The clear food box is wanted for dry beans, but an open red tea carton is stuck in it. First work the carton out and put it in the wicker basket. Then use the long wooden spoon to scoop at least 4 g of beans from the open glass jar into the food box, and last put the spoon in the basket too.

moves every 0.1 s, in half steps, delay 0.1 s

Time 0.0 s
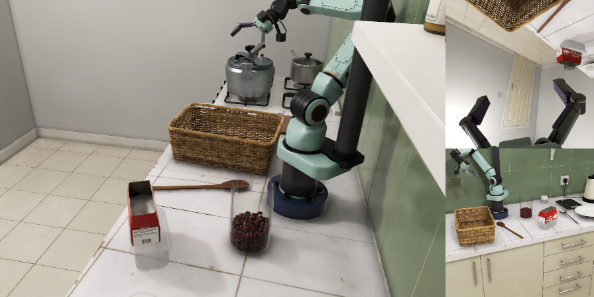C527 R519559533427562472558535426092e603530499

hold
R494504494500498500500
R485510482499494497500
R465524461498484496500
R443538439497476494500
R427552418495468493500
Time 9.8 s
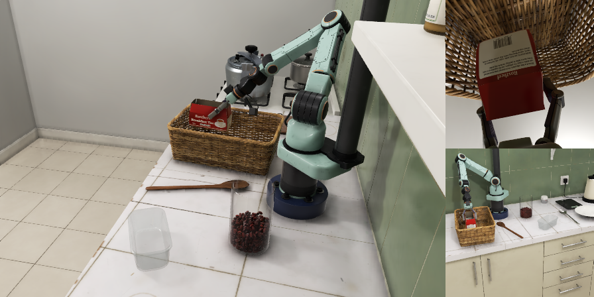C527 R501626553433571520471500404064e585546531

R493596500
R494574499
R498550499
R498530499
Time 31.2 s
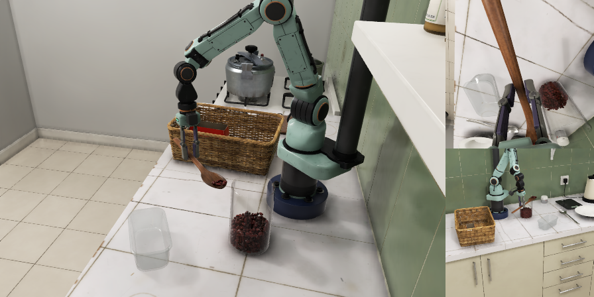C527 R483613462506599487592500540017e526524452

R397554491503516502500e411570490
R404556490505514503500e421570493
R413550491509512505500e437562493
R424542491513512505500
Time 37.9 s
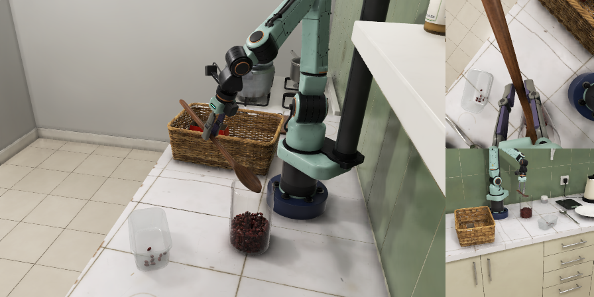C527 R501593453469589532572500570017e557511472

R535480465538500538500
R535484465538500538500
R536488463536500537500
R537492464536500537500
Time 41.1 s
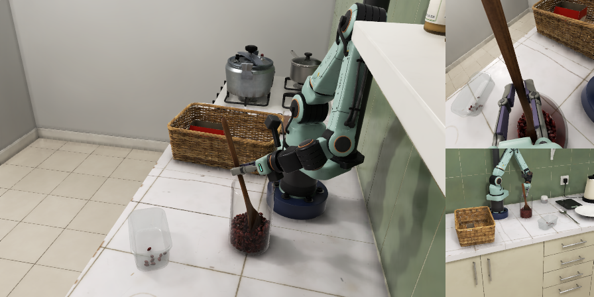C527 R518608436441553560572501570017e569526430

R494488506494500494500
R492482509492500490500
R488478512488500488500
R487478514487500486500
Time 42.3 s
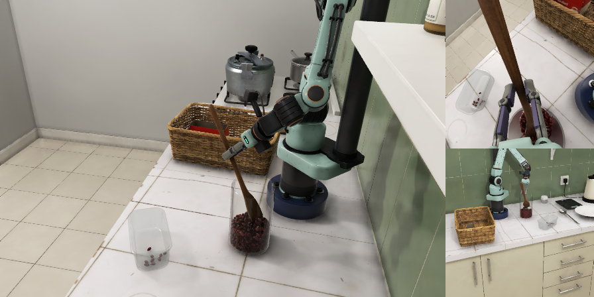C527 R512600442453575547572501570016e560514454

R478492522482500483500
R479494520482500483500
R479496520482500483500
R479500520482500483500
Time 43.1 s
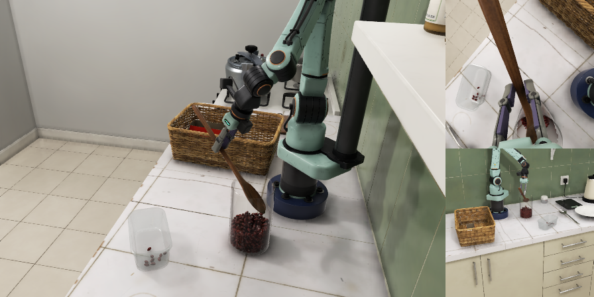C527 R506599449469590531572501570016e557512469

R484510516482500480500
R485512514482500480500
R486514515481500482500
R486516515481500482500
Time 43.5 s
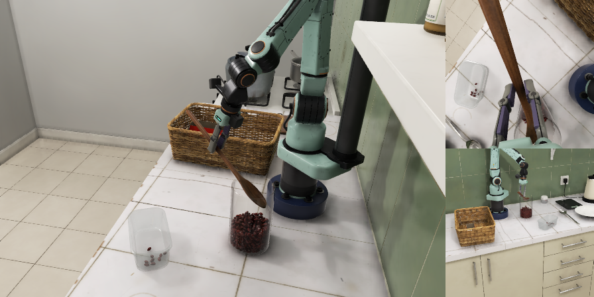C527 R503601451479595522572500570016e556511471

R486516515481500482500
R485516514481500482500
R486518513482500483500
R487518514482500483500
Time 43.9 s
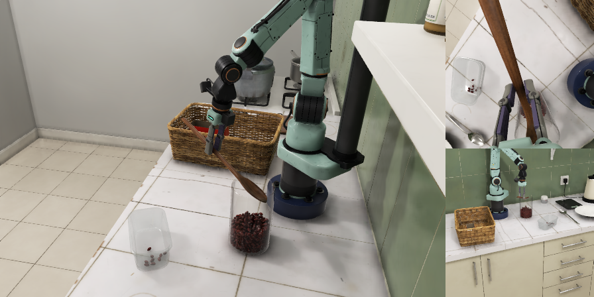C527 R501603453488599511572500570016e554512469

R487518514484500484500
R488516512484500484500
R488518512484500484500
R489518510484500484500
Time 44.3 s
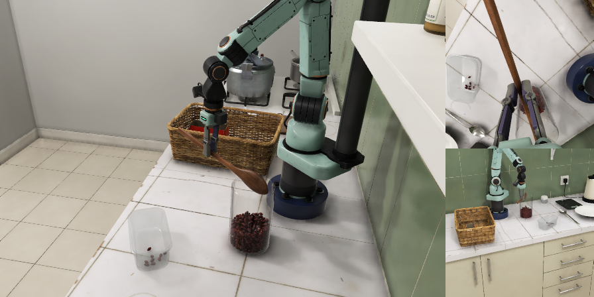C527 R499606455497600502572500570008e551513464

R489516510484500484500
R490516508484500484500
R492514509484500484500e452518467
R493512508484500484500
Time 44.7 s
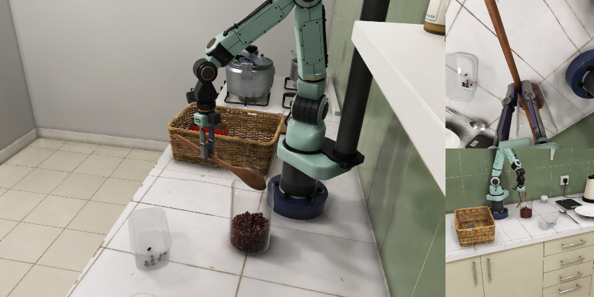C527 R497609457506600494572500570008e544515458

R496508507485500486500
R495506504490500489500
R498504503492500493500
hold
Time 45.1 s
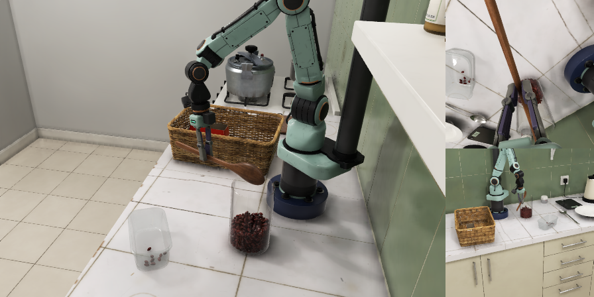C527 R497610458513598486572500570008e538517456

hold
hold
hold
R498488496504496498500
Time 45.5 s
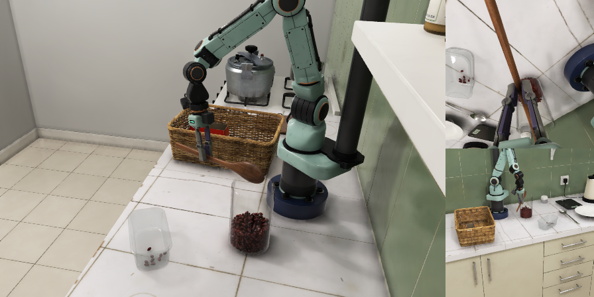C527 R497611458514598485572500570008e537517456

R493476492509492496500
R486458485519486491500
R481446477530480485500
R475444467542472480500
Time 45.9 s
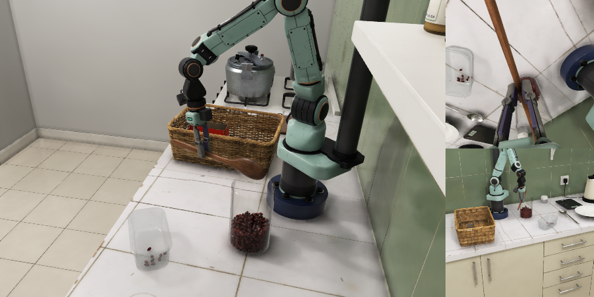C527 R495606456519598494567492573008e539517455

R470448460553468477500
R469458454560464477500
R468466451561464478500
R472476449565464480500
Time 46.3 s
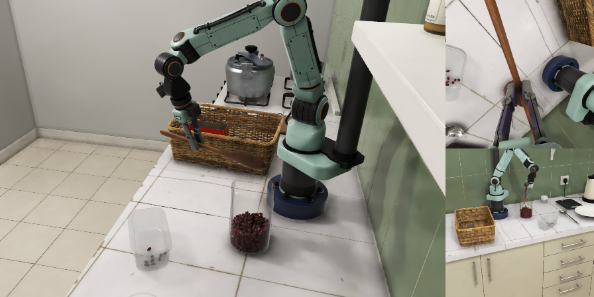C527 R490598450529592527550462577008e534523444

R474482445566464483500
R478488443568464486500
R480492442572464489500
R483498442571466493500
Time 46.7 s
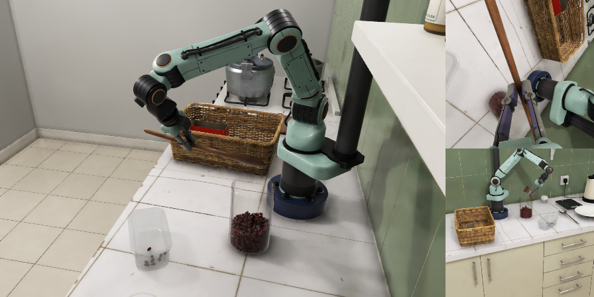C527 R486596441528573563531431566008e531535428

R485504443572468496500
R488508442570470499500e508618414
R491512444571472502500e510620427
R495516446569472505500
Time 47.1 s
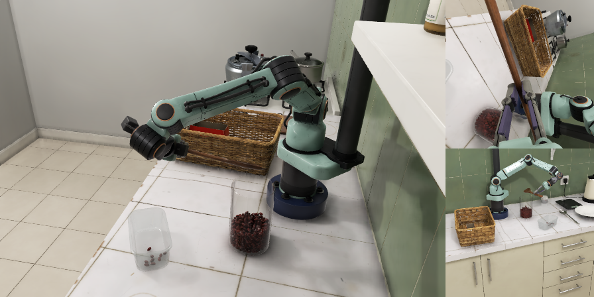C527 R484596432516543589521410539008e533553414

R495520449563474507500
R497518457552478507500
R498514468538484506500e518578473
R499508481523490504500
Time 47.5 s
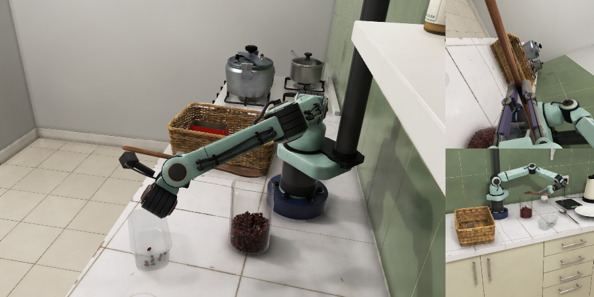C527 R483599425503514599521403513008e535569407

hold
hold
hold
hold
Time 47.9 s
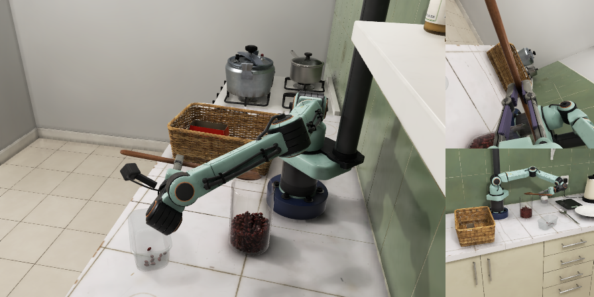C527 R483600424501509600522403509008e536573406

R503498502500500504500
R508496502500502512500
R515490502499502522500
R521484503499502534500
R529480503498502543500
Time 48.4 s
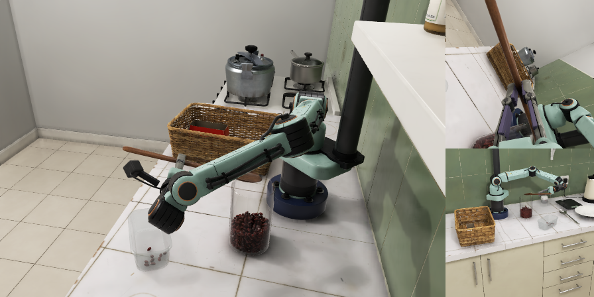C527 R485598424501509600531405509008e539572405

R533478503498502547500
R537476503497500549500
R539476504498500552500
R542476504497500554500
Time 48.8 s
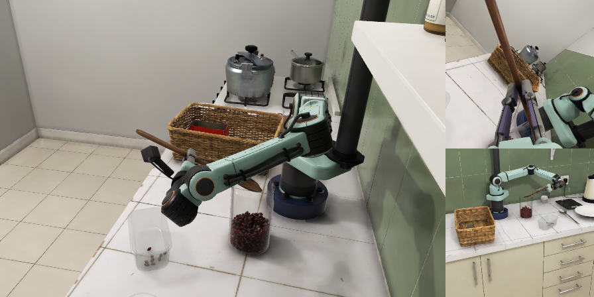C527 R490595425499510599554417509008e548571403

R545476503497500554500
R547478502497500554500
R549482503498500552500
R551488504496500551500
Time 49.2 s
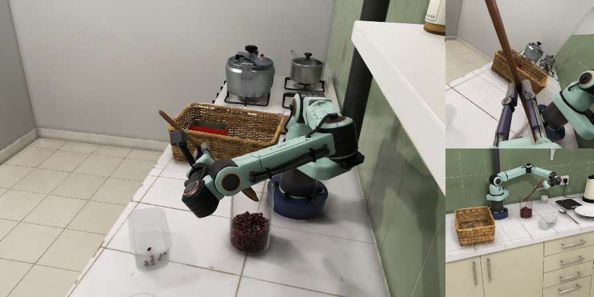C527 R498592425496511599576436511008e559570402

R551494504497500549500
R551500504495500548500
R549506503497500545500
R545516503498500538500
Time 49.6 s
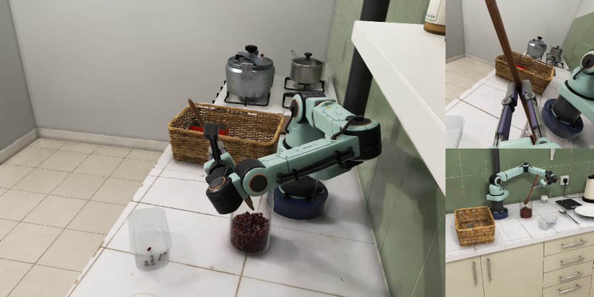C527 R505591426492511599590458512008e570571402

R538526502498502531500
R531538502499502522500
R525544501498500515500
R518542501499500506500
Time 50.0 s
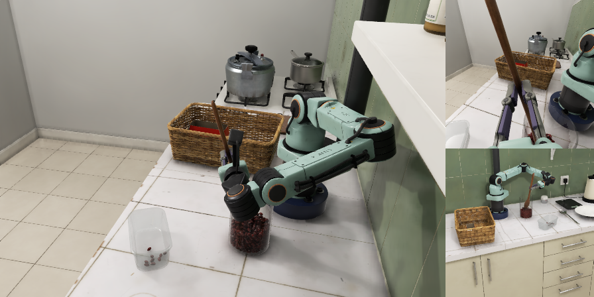C527 R511596426491511599595472511008e575572402

R512538500499500497500
R504532500501500487500
R500526500500500479500
R496522500502500476500
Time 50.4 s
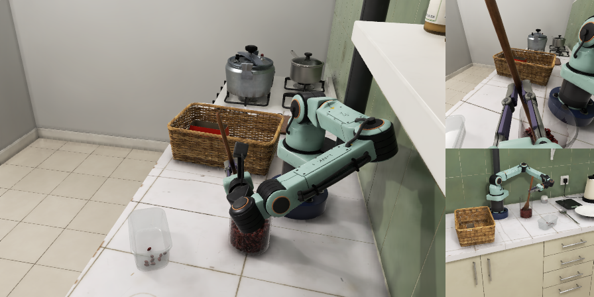C527 R512602426492511599594468512008e574572402

R496522500501500475500
R497522501501500478500
R502524501500500479500
R504526500
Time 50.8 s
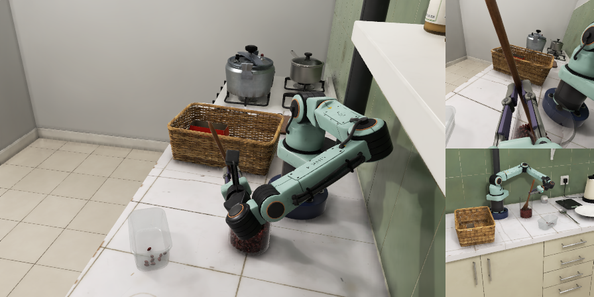C527 R512605426493511599590457511008e571571402

R509526501501500491500
R509522501
R506518501
hold
